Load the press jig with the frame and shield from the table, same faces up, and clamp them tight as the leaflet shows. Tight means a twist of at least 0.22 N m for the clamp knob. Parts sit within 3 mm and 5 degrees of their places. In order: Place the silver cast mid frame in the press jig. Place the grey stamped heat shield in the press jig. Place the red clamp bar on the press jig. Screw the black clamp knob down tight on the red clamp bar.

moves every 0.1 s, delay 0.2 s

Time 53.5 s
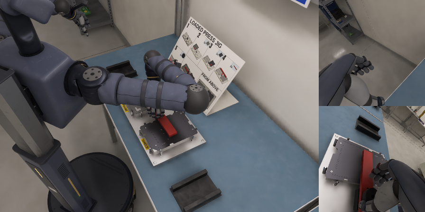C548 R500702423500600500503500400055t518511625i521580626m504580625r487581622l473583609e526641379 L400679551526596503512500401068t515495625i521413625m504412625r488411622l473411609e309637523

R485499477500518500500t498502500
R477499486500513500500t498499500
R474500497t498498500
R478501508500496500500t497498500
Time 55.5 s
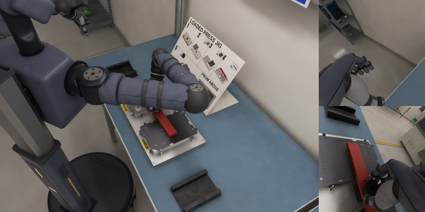C548 R496702429500600500460500408031t513525624i521569625m504571625r487567622l472569609e527642383 L400679551526597503512500401068t515495625i521413625m504412625r488411622l473411609e309637523

R499499498500551500500t505522494i499488497
R498499499501551500500t507523494i499487497m500493499r500498500l500499500
R498499499501551500500e476501454
R498499500501538500500t511523494
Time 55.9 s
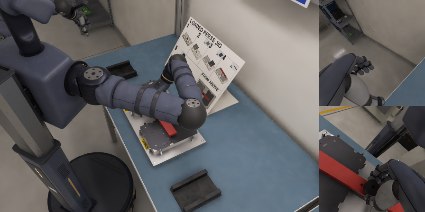C548 R496702428500600499404500472030t510525624i522569625m504571625r487567622l472568609e520642362 L400679551526597503512500401068t515495625i521413625m504412625r488411622l473411609e309637523

R498499501501517500500
Rt515524493m500492497
hold
Rt516524493
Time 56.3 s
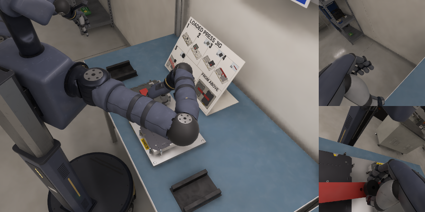C548 R495702427500600500400500505029t507525624i523567625m504571626r487565622l472568609e515642354 L400679551526596503512500401068t515495625i521413625m504412625r488411622l473411609e309638523

R499500501500515500500
R499500501500537500500t517525493e477503469 Le500500501
R499499501501536500500
R500499503502518500500t511523493
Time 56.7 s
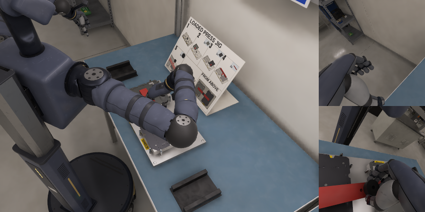C548 R495702427500600499402500522029t509525624i523568625m503571625r487565622l472568609e514642351 L400679551526597503512500401068t515495625i521413625m504412625r488411622l473411609e309638523

Rt499515495i497490497m501489497r501497499
Rt491512496i499490497m501489498r501496499l500496500
Rt493511496m501491498
R504499505501500499500t496506498i500496499m500496499r500499500l500499500
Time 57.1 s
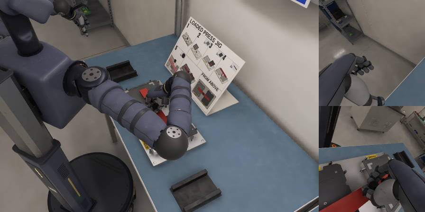C548 R494702426499600499411499545014t527538621i522563624m504570625r488564622l472568609e507643343 L400679550526596503512500401068t515495625i521413625m504412625r488411622l473411609e309638523

R504500505501499499500t501501499i500501500m500501499r500501500l500503500
R504500505500497499500t500499500i499503500m500502499r500503500l500505500
R504500505500494499500t499498500i499504500m500503500r500504500l500506500
R503500504500481499500t498497500i499503500m500504500r500505500l500506500
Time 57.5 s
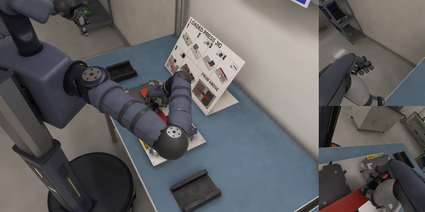C548 R494702427499600500410499544016t529537621i523564625m504571625r488565622l472567609e507643343 L400679550526596503512500401068t515495625i521413625m504412625r488411622l473411609e309638523

R503500502501463499500t492486502i500509500m500509500r500511500l500511500
R503500502501465500500t490478503i499511500m500507500r500511500l500510500
R502500503500483500500t487476502m500502500
Rt487485501i499504500
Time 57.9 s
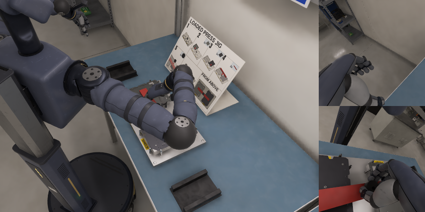C548 R495702428500600501400500510031t528529622i522572625m504578625r488574622l472577610e513642351 L400679551526596503512500401068t515495625i521413625m504412625r488411622l473411609e309638523

Rt492500500i500500501m500499500r500499500
Rt497514500i500491500m500492500r500490500l500492500
Ri500488500m500488500r500488500l500489500
Rt501512500i500487500m500488500r500488500l500490500
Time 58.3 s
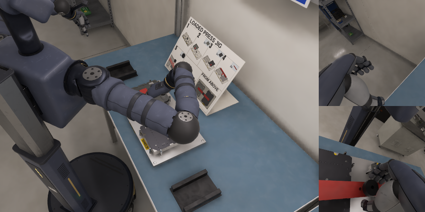C548 R495702428500600500400500502050t514513624i521578625m504578625r488578622l473581610e516642355 L400679551526596503512500401068t515495625i521413625m504412625r488411622l473411609e309638523

Rt501502500i500499500m501500500r500496500
Rt501507499i500496499m500500499
Rt502517495i499492497m500498498
Rt502522494i499488497m500495498
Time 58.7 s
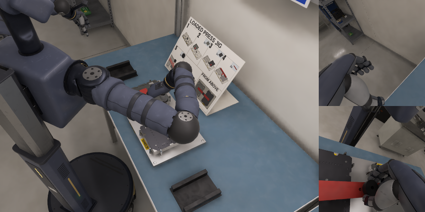C548 R495702428500600500400500502033t515522625i521570626m504571626r488566622l473570610e516642355 L400679551526596503512500401068t515495625i521413625m504412625r488411622l473411609e309638523

hold
Rt502522494i499485496m501492498r500498500l500497500
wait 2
Rm500492498
R499500500500507500500
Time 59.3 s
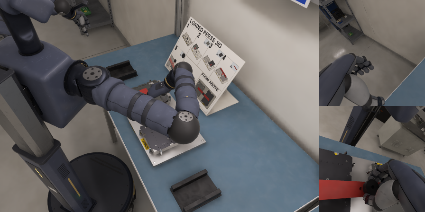C548 R495702428500600500400500502030t514525624i521570625m504571625r488565622l473567610e516642355 L400679551526597503512500401068t515495625i521413625m504412625r488411622l473411609e309638523

R499500500500520500500
R499500500500531500500e481503473
R499500500500539500500t506523493
R500499502501532500500
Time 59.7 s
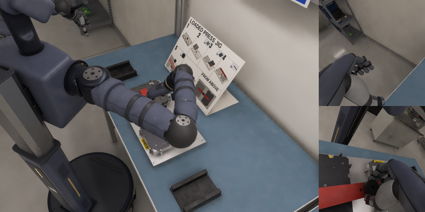C548 R495702428500600500402500521030t511525624i521569625m504571625r488565622l473567610e514642351 L400679551526597503512500401068t515495625i521413625m504412625r488411622l473411609e309638523

R501499503501515500500t510523493i499490497m500491497
hold
Rt513523494i498491498m500489497
Rt512522494i498491498m500490497
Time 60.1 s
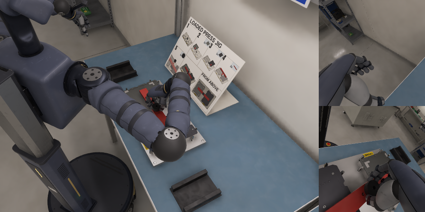C548 R495702427500600500415500553029t509525624i522567625m504572626r488565622l473567610e506642341 L400679550526596503512500401068t515495625i521413625m504412625r488411622l473411609e309638523

Rt505510498i499495499m500495499
R501500502500499500500t499501500i500499500m501500500
R501499502500498500500t499499500i500501500m500502500r500501500l500501500
R501498501500497499500t499498500i500502500m500503500r500503500l500503500
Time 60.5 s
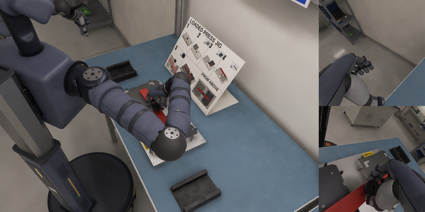C548 R495702427500600500415500553030t510525624i523568625m504572626r488565622l473567610e506642341 L400679551526596503512500401068t515495625i521413625m504412625r488411622l473411609e309638523

R501492501t499497500i500503500m500504500r500505500l500505500
R500482500500499500500t500494500i499504500m500505500r500508500l500508500e498505497
R500474496500498500500t503487500i499514500m500512500r500515500l500518499
R501469491500496500500t504488500i499513500m500509500
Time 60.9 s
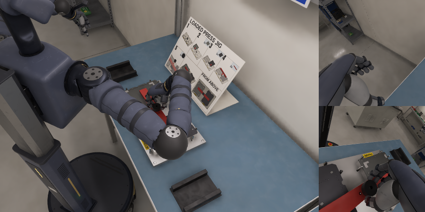C548 R495700428500600500413500550037t509522624i523572626m504575626r488568622l473571610e506642342 L400679551526597503512500401068t515495625i521413625m504412625r488411622l473411609e309638523

R502467484500493500500t504492500r500511500l500510499
R503468477500489500500i499502499m500501499
R504468472499486500500t502499500i499500500
R504468469499484501500
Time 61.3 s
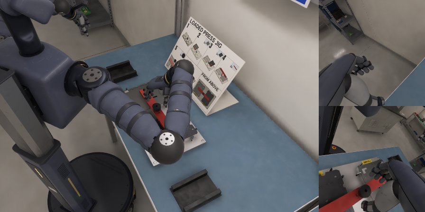C548 R496686423501600501409500542060t513510624i522585626m504585626r487583622l472587609e504644340 L400679551526596503512500401068t515495625i521413625m504412625r488411622l473411609e309638523

R503471471499485501500e496507496
R503477476499488500500e497506498 Le501496499
R502485485499493500500
R501494494499497500500
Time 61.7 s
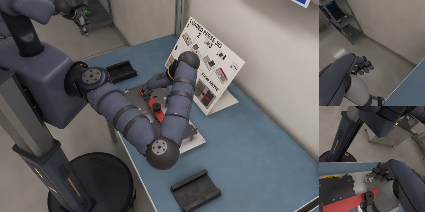C548 R497672410500600501402500521061t515509624i521584626m504585625r487585622l472587609e501646337 L400679551526597503512500401068t515495625i521413625m504412625r488411622l473411609e309638523

hold
hold
hold
hold
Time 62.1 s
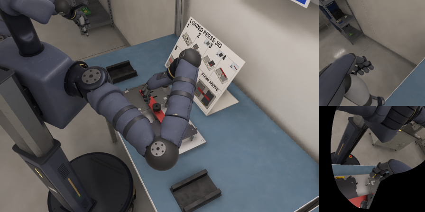C548 R497670407500600500401500517061t515509624i521584626m504585625r487585622l472587609e500646336 L400679551526597503512500401068t515495625i521413625m504412625r488411622l473411609e309637523

hold
hold
hold
hold
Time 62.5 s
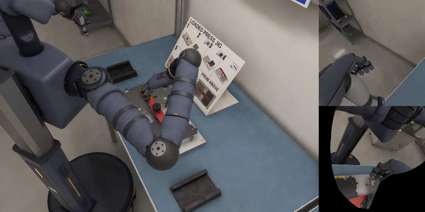C548 R497670407500600500401500517061t515509624i521584626m504585625r487585622l472587609e500646337 L400679551526596503512500401068t515495625i521413625m504412625r488411622l473411609e309637523

hold
hold
hold
hold
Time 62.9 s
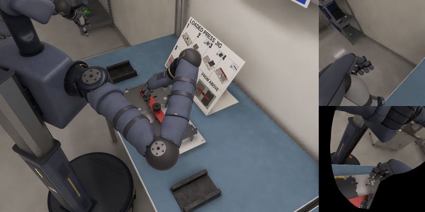C548 R497670407500600500401500517061t515509624i521584626m504585625r487585622l472587609e500646337 L400679551526597503512500401068t515495625i521413625m504412625r488411622l473411609e309637523

done
